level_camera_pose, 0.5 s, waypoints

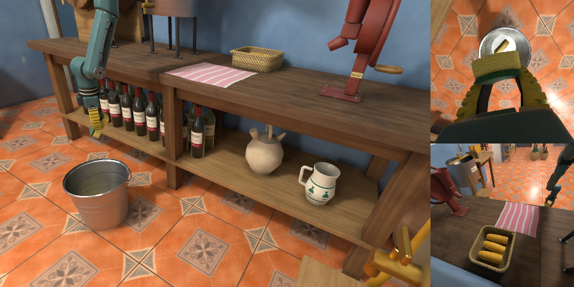R -464 472 880, 0 100 0, 50 0 -87, 44. Base. Camera 980, 3 51 86, 100 -7 0
R384618470500600500550500413044 B500500500

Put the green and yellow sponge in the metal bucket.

R384620470500600500550500413041
